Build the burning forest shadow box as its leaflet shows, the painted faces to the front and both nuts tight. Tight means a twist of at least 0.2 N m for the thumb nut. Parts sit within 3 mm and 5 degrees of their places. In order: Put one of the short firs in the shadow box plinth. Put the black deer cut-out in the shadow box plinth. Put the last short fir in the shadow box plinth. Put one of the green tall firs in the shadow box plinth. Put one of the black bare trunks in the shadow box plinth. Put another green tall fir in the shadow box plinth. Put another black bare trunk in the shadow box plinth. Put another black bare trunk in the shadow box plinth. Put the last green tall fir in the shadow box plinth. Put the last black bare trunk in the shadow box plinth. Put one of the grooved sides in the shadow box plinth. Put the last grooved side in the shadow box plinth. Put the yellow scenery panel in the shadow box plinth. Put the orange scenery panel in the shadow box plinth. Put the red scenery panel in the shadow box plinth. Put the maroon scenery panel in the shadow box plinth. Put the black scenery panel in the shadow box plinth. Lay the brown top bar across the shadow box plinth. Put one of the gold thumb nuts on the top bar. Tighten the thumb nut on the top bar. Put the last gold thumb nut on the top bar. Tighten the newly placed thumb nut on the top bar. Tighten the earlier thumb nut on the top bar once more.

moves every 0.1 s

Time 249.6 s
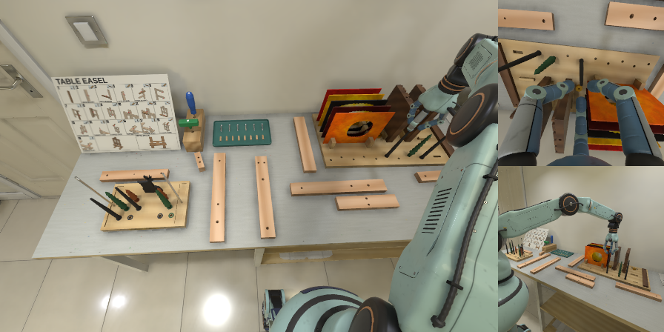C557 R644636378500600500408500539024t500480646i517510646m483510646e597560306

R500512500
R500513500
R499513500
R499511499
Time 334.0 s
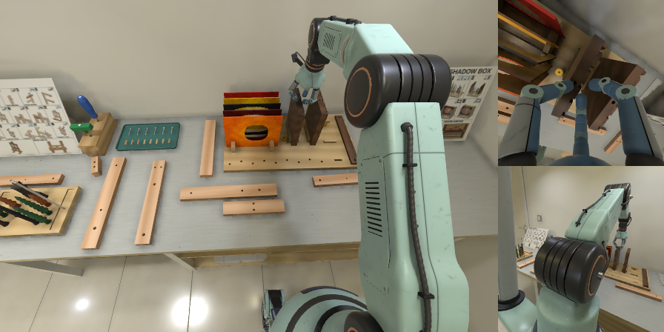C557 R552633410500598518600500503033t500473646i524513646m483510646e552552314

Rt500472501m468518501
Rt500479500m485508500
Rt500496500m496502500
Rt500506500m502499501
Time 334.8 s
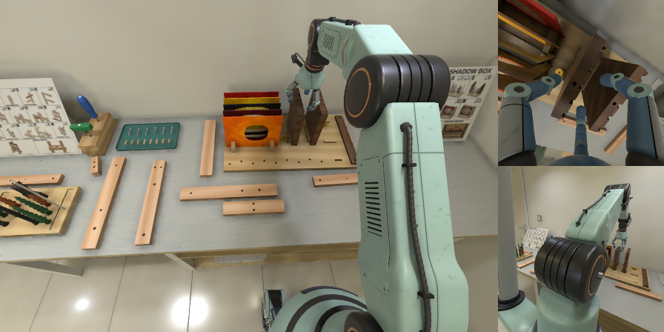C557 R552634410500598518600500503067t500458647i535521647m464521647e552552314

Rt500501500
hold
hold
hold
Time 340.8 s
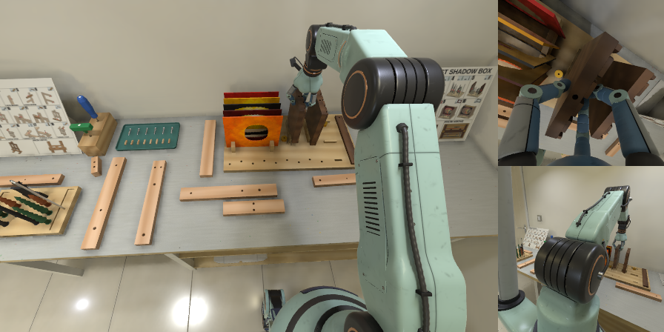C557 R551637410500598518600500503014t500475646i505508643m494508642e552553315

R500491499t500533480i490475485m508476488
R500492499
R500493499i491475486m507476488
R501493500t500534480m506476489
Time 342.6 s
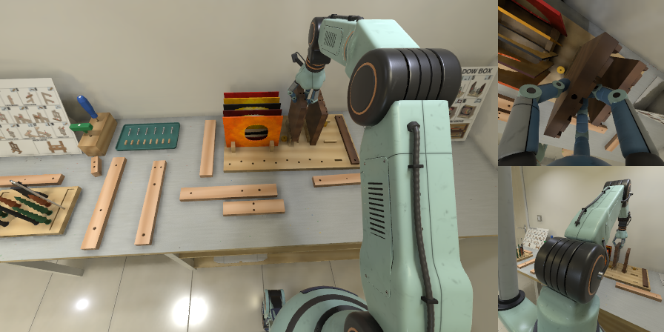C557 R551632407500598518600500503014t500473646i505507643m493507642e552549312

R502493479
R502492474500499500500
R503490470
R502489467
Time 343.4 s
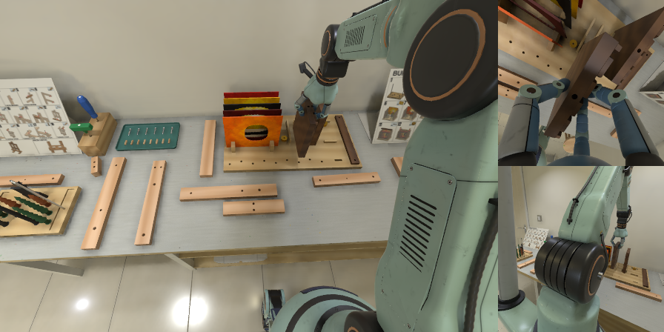C557 R553625381499598518600500505014t500473646i505507643m493507642e553526293

R498487468
R496484469
R495483471499499500500
R494483471
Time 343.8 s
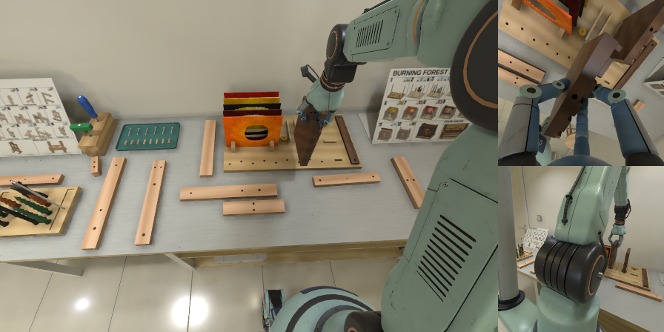C557 R551619370499598518600500506014t500473646i505507643m493507642e553518281

R492483472
R489481475
R487480476
R485481477
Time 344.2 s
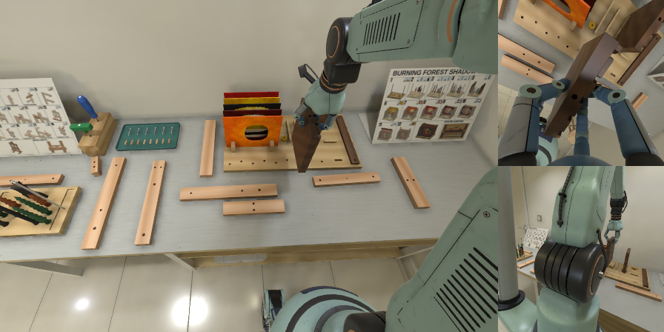C557 R546611357499598518600500506014t500473646i505507643m493507642e552512269

R484481477
R482480478
R481480478
R481480479
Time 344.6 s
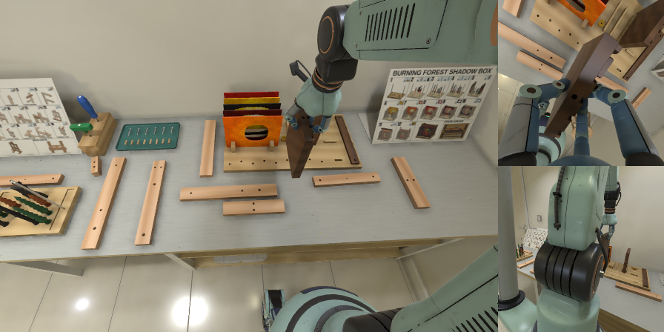C557 R538602347499598518600500506014t500473646i505507643m493507643e551508258

R482479479
R483478479
R482478479500500501500
R481477480
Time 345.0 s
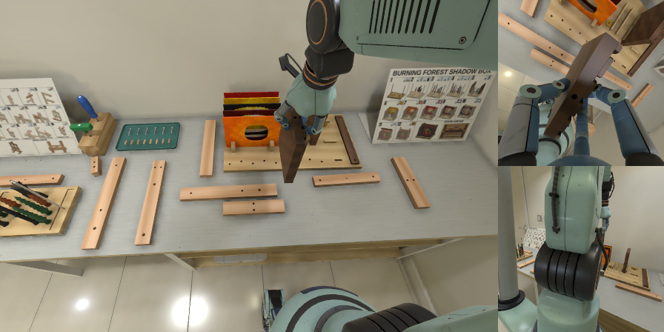C557 R530593338499598518600500506014t500473646i505507643m493507643e552505248

R481477481
R482479482
R483482483
R486484485
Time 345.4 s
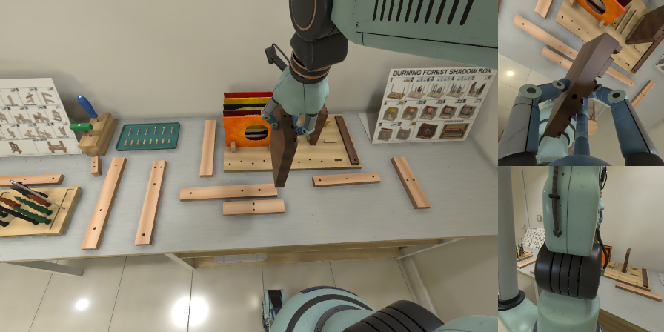C557 R522585331499598518600500506014t500473646i505507643m493507643e554505241

R490488488
R492491492
R494494495
hold
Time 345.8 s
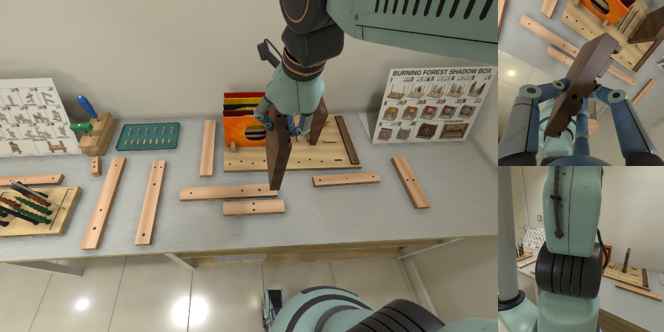C557 R519582328499598518600500506014t500473646i505507643m493507643e555504238

R500498499
hold
hold
hold
B500501500
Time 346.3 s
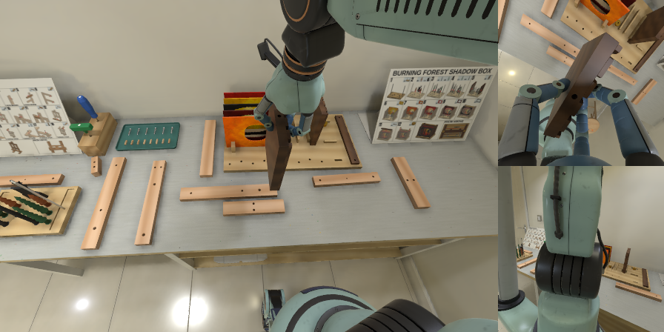C557 R519582328499598518600500506014t500473646i505507643m493507643e555504238

B500503500
R499499500 B500504500
B499506500
B499508500
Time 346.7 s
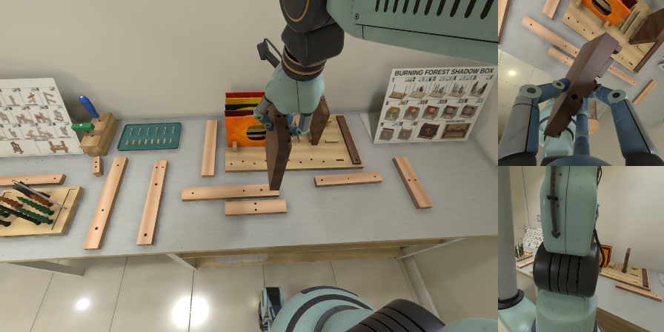C557 R519582328498598518600500506014t500473646i505507643m493507643e555504238

B499509500
B499510500
B499512500
B499513500
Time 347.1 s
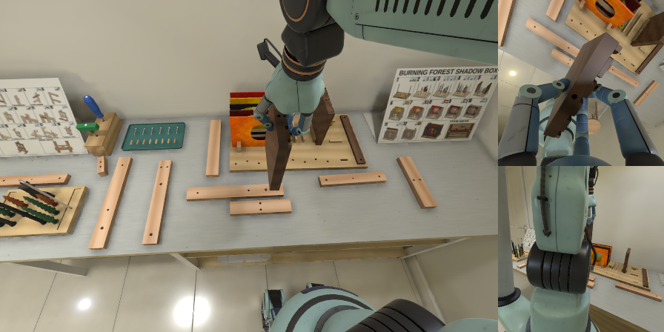C557 R519582328498598518600500506014t500473646i505507643m493507643e555504238

B498515500
B498516500
B498518500
B498519500
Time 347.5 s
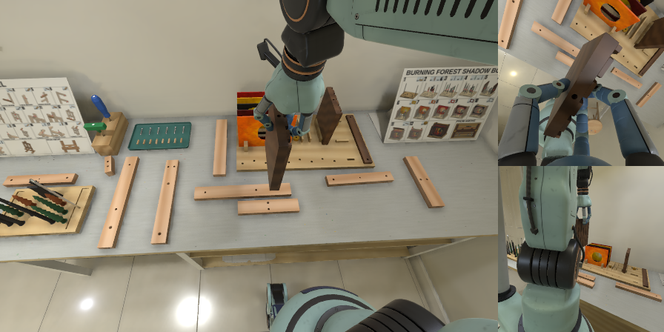C557 R519582328498598518600500506014t500473646i505507643m493507643e555504238

B498521500
B498522500
B498523500
B498524500
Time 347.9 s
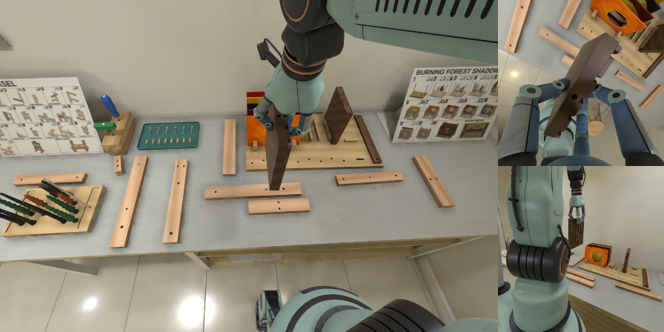C557 R519582328499598518600500506014t500473646i505507643m493507643e555504238

B498526500
B497527500
B497528500
B497529500
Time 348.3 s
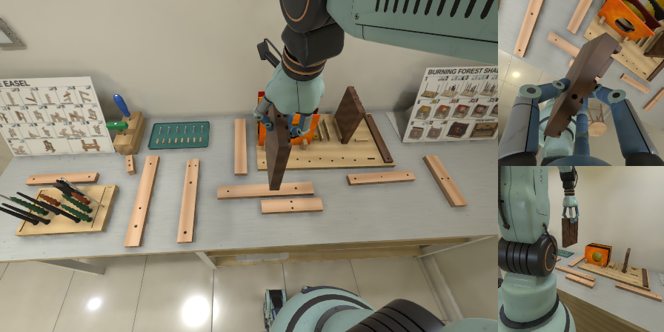C557 R519582328498598518600500506014t500473646i505507643m493507643e556504238

B497531500
B497532500
B497532500
B497533500
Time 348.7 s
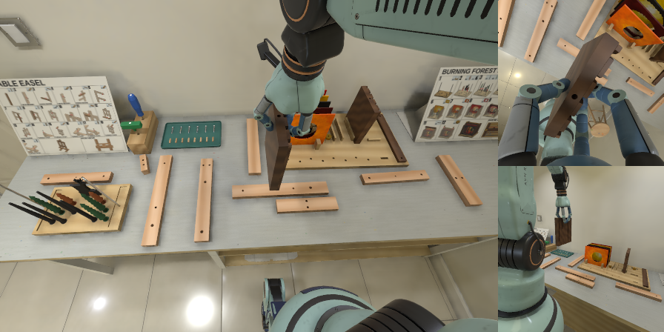C557 R519582328499598518600500506014t500473646i505507643m493507643e555504238

B497534500
B496535500
B496536500
B496537500
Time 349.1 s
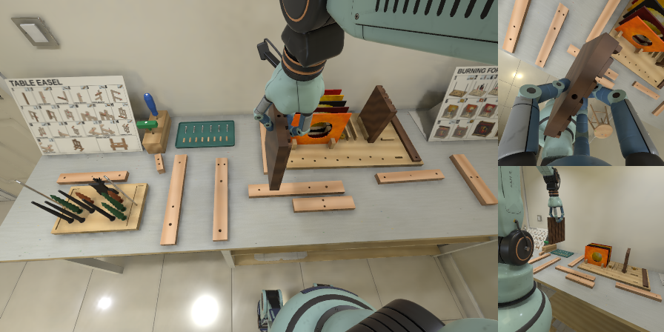C557 R519582328498598518600500506014t500473646i505507643m493507643e557504238

B497538500
B497538500
B496538500
B496538500
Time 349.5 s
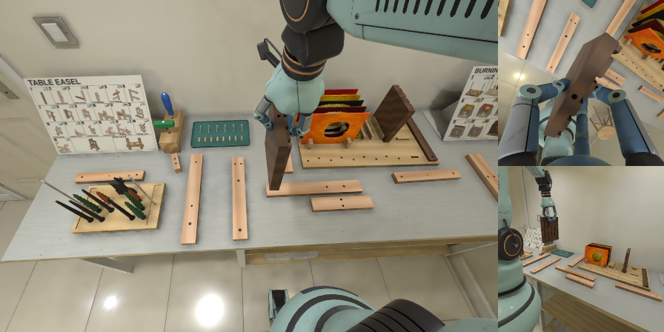C557 R519582328499598518600500506014t500473646i505507643m493507643e555504238

B496540500
B496540500
B496540500
B496541500
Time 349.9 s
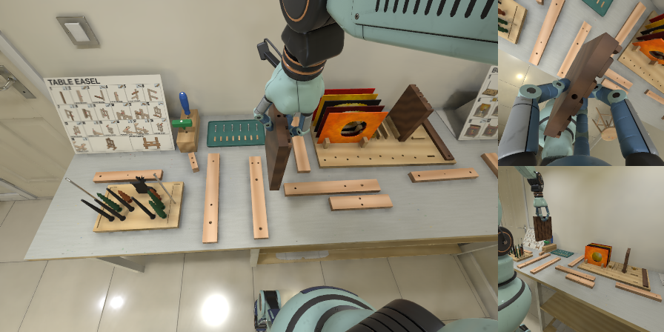C557 R519582328498598518600500506014t500473646i505507643m493507643e557504238

B496541500
B496541500
B496541500
Rt500536477i494476488m505477489 B496541500
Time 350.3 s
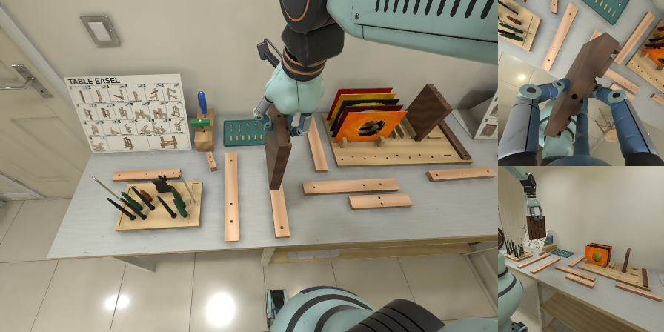C557 R519582328499598518600500506014t500473646i505507643m493507643e557504238

B496541500
B496542500
B496541500
B496541500
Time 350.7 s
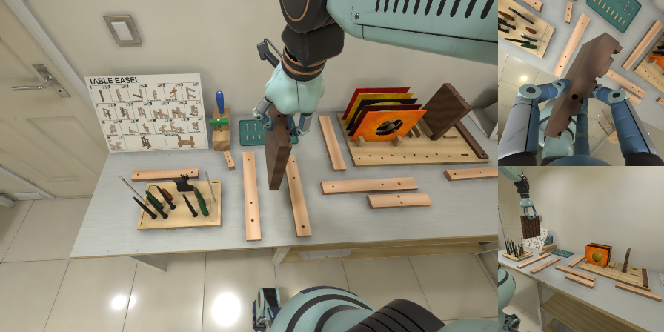C557 R519582328499598518600500506014t500474646i505507643m493507643e557504238

B496540500
B496541500
B496541500
B496540500
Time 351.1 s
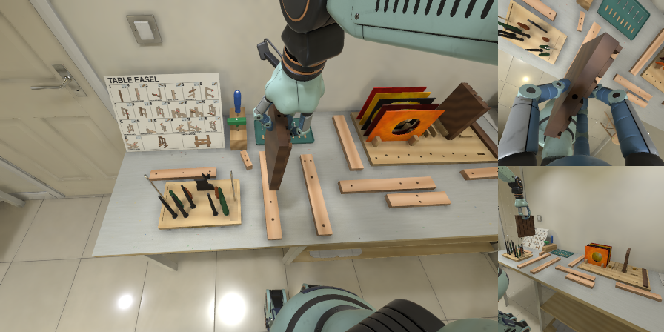C557 R519582328499598518600500506014t500474646i505507643m493507643e557504238

B496539500
B496539500
B496538500
B497537500
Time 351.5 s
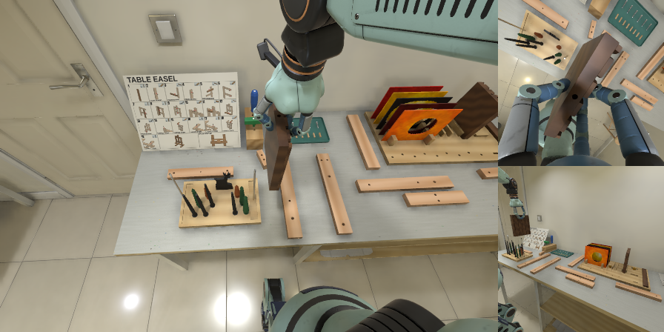C557 R519582328498598518600500506014t500474646i505507643m493507643e555504238

B497536500
B496537500
B496535500
B497534500
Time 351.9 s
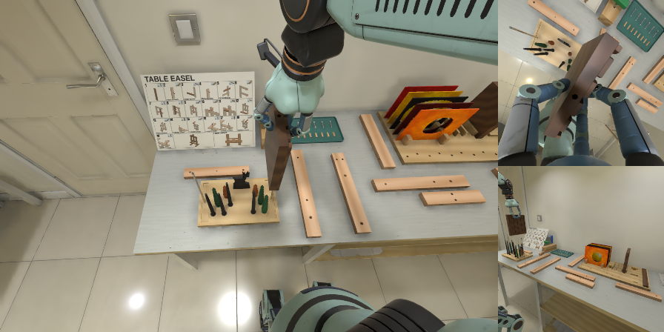C557 R519582328499598518600500506014t500474646i505507643m493507643e555504238

B497533500
B497533500
B497532500
B497531500
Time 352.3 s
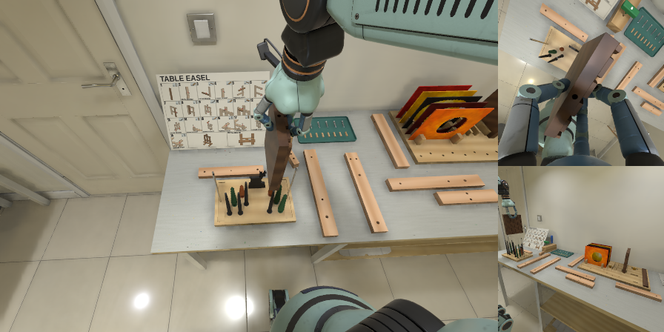C557 R519582328499598518600500506014t500474646i505507643m493507643e557504238

B497529500
B497528500
B497527500
B498526500
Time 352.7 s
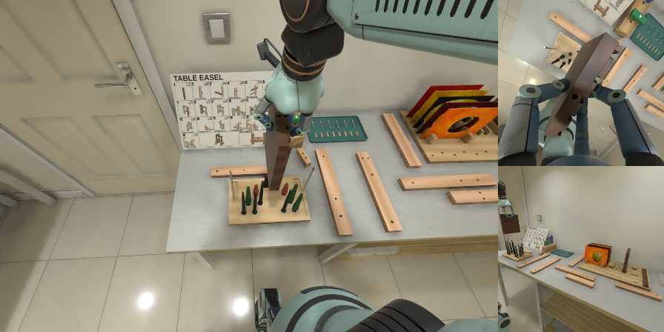C557 R519582328499598518600500506014t500474646i505507643m493507643e556504238

B498525500
B498524500
B498522500
B498520500
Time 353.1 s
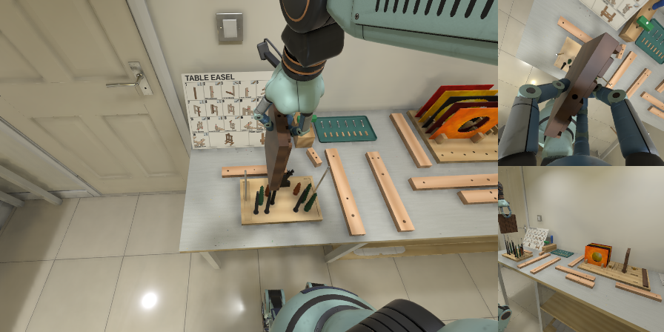C557 R519582328499598518600500506014t500474646i505507643m493507643e556504238

B498519500
B498518500
B498516500
B498515500
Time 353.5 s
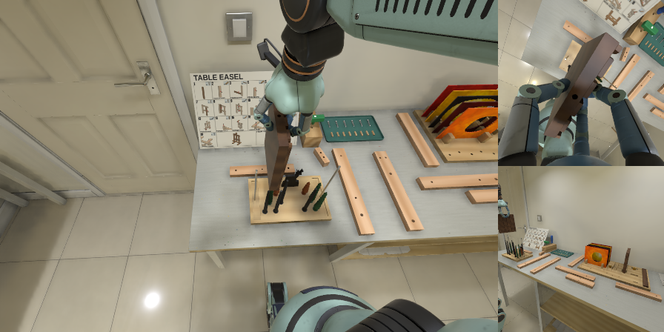C557 R519582328499598518600500506014t500474646i505507643m493507643e556504238

B499514500
B499512500
B499510500
B499509500
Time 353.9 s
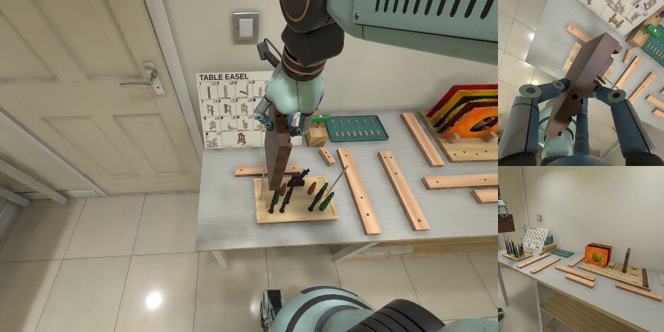C557 R519582328499598518600500506014t500474646i505507643m493507643e555504238

B499508500
B499506500
B500504500
B500502500
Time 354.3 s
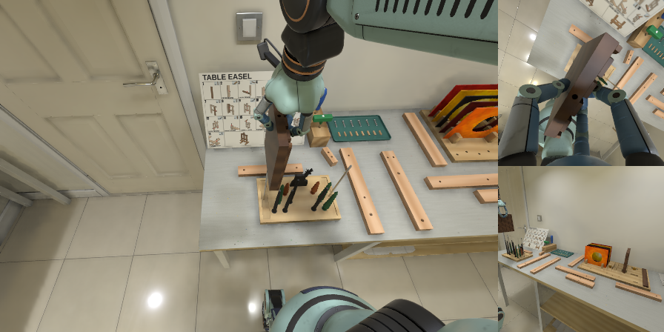C557 R519582328499598518600500506014t500474646i505507643m493507643e555504238

hold
hold
hold
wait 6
R500500500
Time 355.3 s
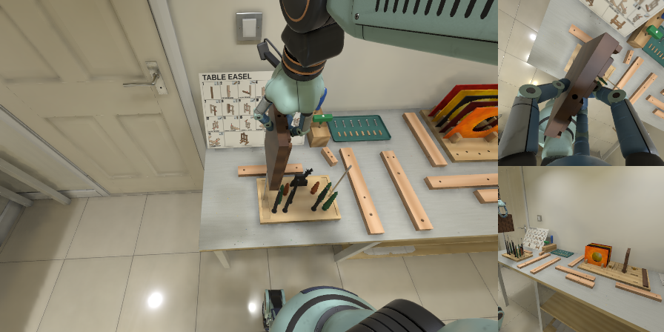C557 R519582328499598518600500506014t500474646i505507643m493507643e555504238

R499501501
R499502501
R498503502500499499500
R498505503
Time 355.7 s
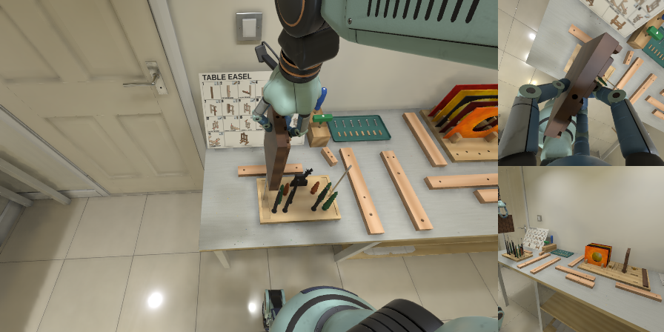C557 R518584329499598518600499507014t500474646i505507643m493507643e554504239

R497506504499499499500
R498506503
R498506502
R499505500
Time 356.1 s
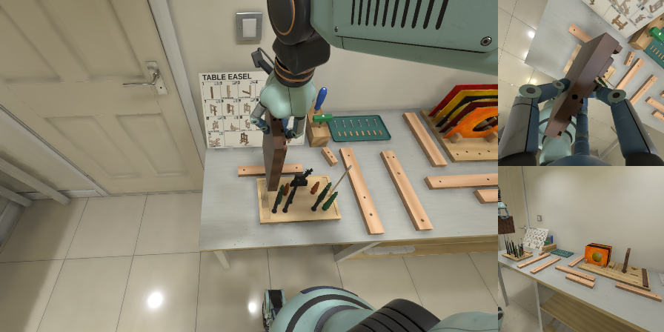C557 R518587330500599517600499508014t500474646i505507643m493507643e553505242

R500504500
R501502500
R501501500
hold
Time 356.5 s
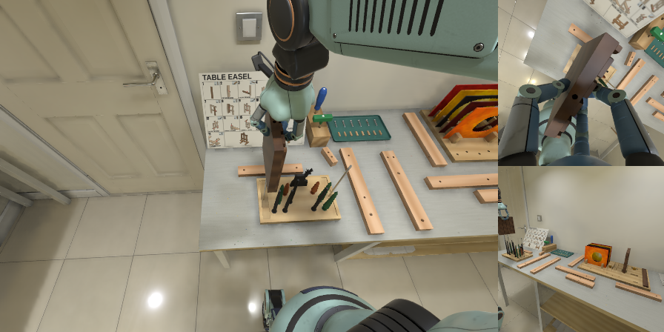C557 R518588330500599517600499508014t500474646i505507643m493507643e553505243

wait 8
R500500500
R500501500
R500501499
R500501499
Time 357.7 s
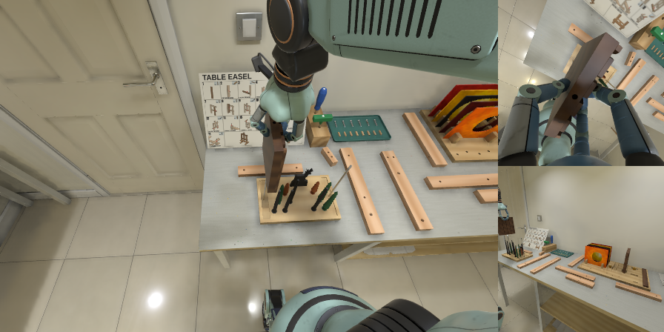C557 R518589330500599517600499508014t500474646i505507643m493507643e553505243

R500501499
R500502500
hold
R501501500
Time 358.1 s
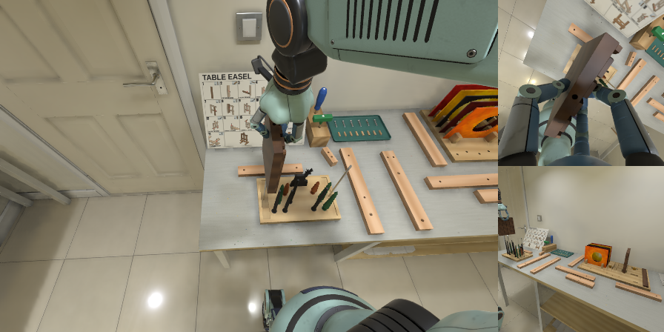C557 R518590330500599517600499508014t500474646i505507643m493507643e553505243

R501501499
R500501499
R500501499
R500501499
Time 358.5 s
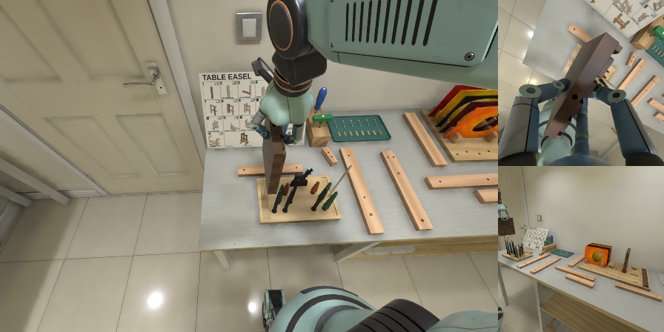C557 R518591329500599517600499508014t500474646i505507643m493507643e553505243

R500501499
R500502500
R500503500
R500503500
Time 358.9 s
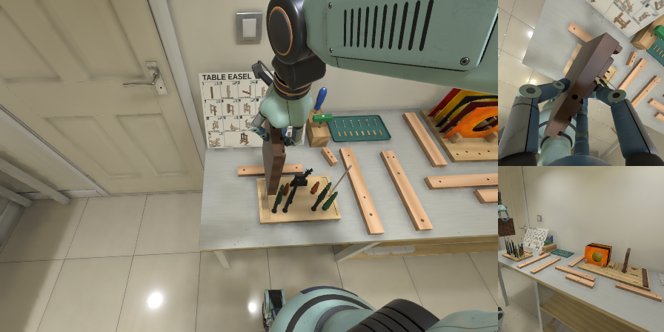C557 R518592329500599517600499508014t500474646i505507643m493507643e553505243

R501504500
R501504500
R500504500
R499504500
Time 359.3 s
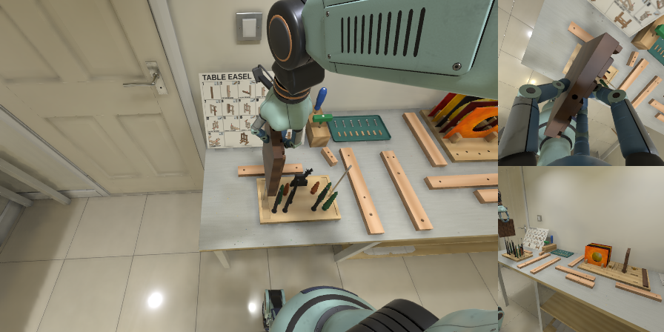C557 R518594330500599517600499508014t500474646i505507643m493507643e552505244

R499504500
R500502499
R500500499
hold
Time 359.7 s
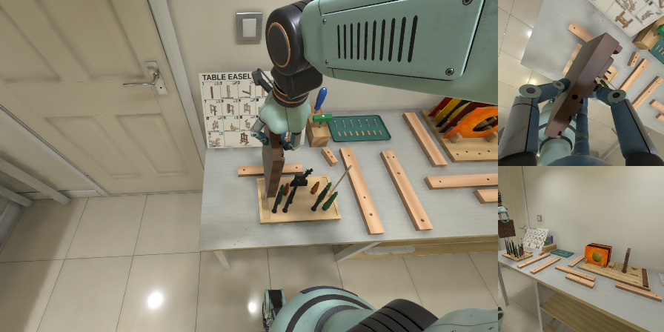C557 R518596329500599517600499508014t500474646i505507643m493507643e552505244

R500499500
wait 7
R500501500
R500503500
R500503500
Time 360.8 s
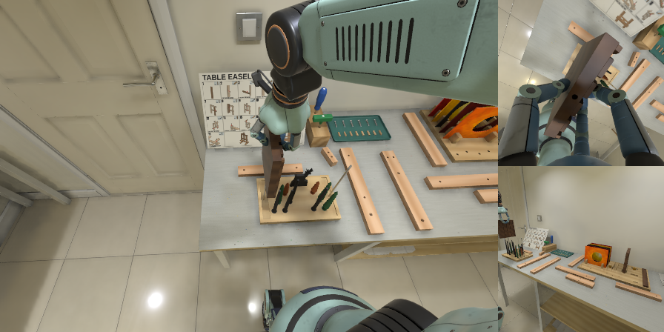C557 R518596330500599517600499508014t500474646i505507643m493507643e552505245

R499503500
R500504499
R500504499
R500504500
